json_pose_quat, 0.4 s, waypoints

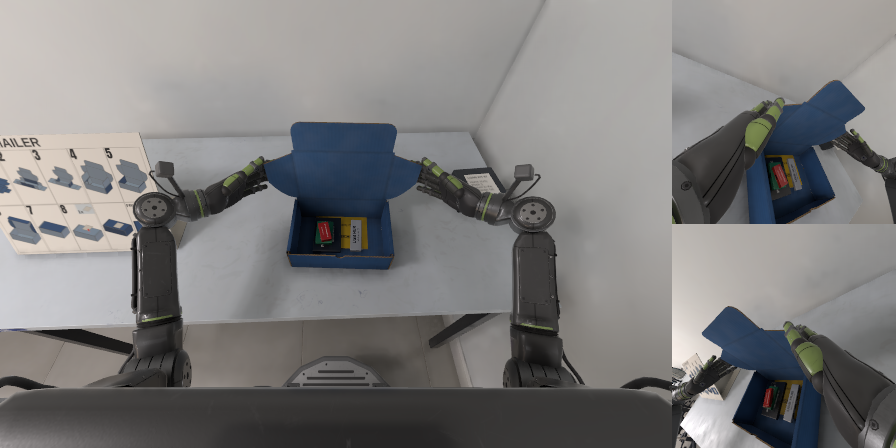R 473 -167 984, -6 96 -26, 99 4 -11, 30, tips 55 104 74, 27 144 96, 4 154 102, -18 144 98, -40 123 85. L 476 140 983, -11 -96 -26, -99 9 10, 30, tips 55 -104 74, 27 -144 96, 4 -154 102, -18 -144 98, -40 -123 85. Base. Head 0 55. Camera 94 0 1420, 57 0 -82, 0 -100 0
{"right": {"position": [0.473, -0.167, 0.984], "rotation": [0.467, -0.573, -0.548, -0.391], "gripper": 0.030, "thumb": [0.055, 0.104, 0.074], "index": [0.027, 0.144, 0.096], "middle": [0.004, 0.154, 0.102], "ring": [-0.018, 0.144, 0.098], "little": [-0.040, 0.123, 0.085]}, "left": {"position": [0.476, 0.140, 0.983], "rotation": [0.476, 0.558, -0.563, 0.382], "gripper": 0.030, "thumb": [0.055, -0.104, 0.074], "index": [0.027, -0.144, 0.096], "middle": [0.004, -0.154, 0.102], "ring": [-0.018, -0.144, 0.098], "little": [-0.040, -0.123, 0.085]}, "base": [0.000, 0.000, 0.000], "head": [0.000, 0.961]}

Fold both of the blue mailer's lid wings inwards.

{"right": {"position": [0.473, -0.163, 0.983], "rotation": [0.458, -0.587, -0.533, -0.403], "gripper": 0.029, "thumb": [0.056, 0.103, 0.074], "index": [0.027, 0.144, 0.097], "middle": [0.004, 0.153, 0.102]}, "left": {"position": [0.477, 0.136, 0.983], "rotation": [0.466, 0.572, -0.548, 0.394], "thumb": [0.056, -0.104, 0.075]}}
